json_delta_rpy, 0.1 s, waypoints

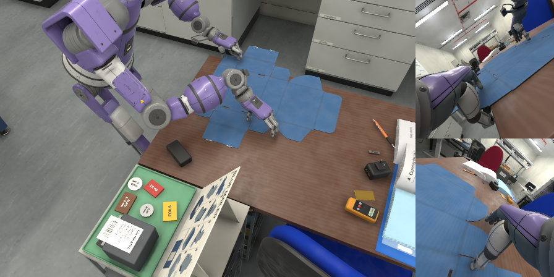R 556 36 760, 9 -1 -100, 98 -15 9, 96, tips 16 -10 123, 21 105 124, 4 107 126, -13 107 121. L 310 352 733, 48 -5 -88, -87 10 -48, 27, tips 16 -18 107, 16 -76 108, 6 -43 75, -10 -41 66. Base. Camera 768 -765 1771, -29 52 -80, 90 44 -4

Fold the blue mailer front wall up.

{"right": {"position": {"x": 0.5, "y": -1.5, "z": -1.6}, "rotation": {"roll": -0.2, "pitch": -0.6, "yaw": -0.5}, "thumb": {"thumb_x": -0.4, "thumb_y": 2.7, "thumb_z": 0.9}, "index": {"index_x": 0.0, "index_y": 1.0, "index_z": -0.8}, "middle": {"middle_x": 0.8, "middle_y": -0.3, "middle_z": 0.4}, "ring": {"ring_x": 0.0, "ring_y": 0.2, "ring_z": 0.0}}, "left": {"position": {"x": 0.0, "y": 0.0, "z": 9.7}, "thumb": {"thumb_x": -0.9, "thumb_y": 0.2, "thumb_z": 0.2}, "index": {"index_x": -0.1, "index_y": -0.1, "index_z": 0.0}, "middle": {"middle_x": 0.0, "middle_y": 0.0, "middle_z": -0.1}, "ring": {"ring_x": 0.0, "ring_y": 0.0, "ring_z": -0.1}}, "base": {"forward": 0.1, "left": 0.2, "turn_left": 0.0}}
